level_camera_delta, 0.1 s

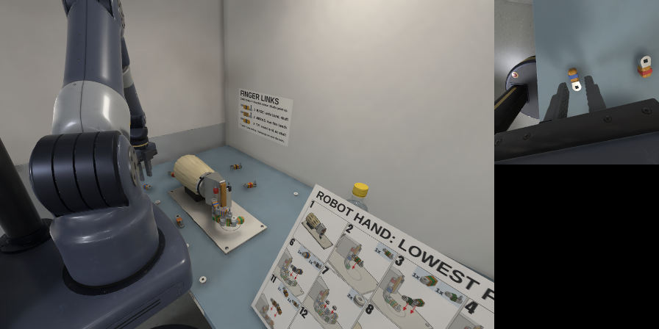R -378 441 745, 0 100 1, 43 -1 90, 27. Base. Camera 500, 1 46 89, 100 -3 0

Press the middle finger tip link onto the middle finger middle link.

R500500500500500500500 B500500500
